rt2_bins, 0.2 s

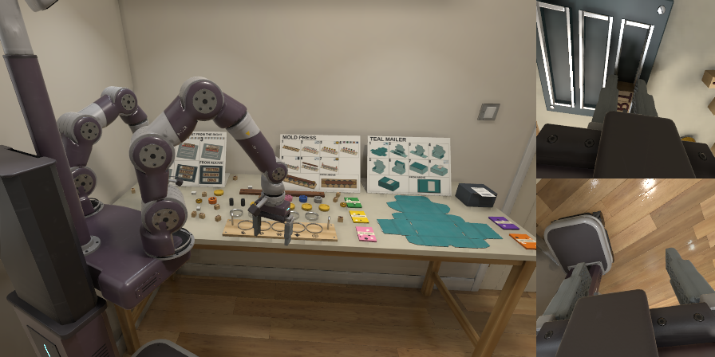R 285 -387 147, 0 1 -100, 0 -100 -1, 94. L 372 182 37, 0 0 -100, 92 38 0, 21. Base. Camera -384 -703 674, 82 41 -41, 45 -89 1

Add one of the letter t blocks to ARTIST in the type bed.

0 128 128 128 128 128 128 0 128 128 128 128 128 128 157 128 128 128
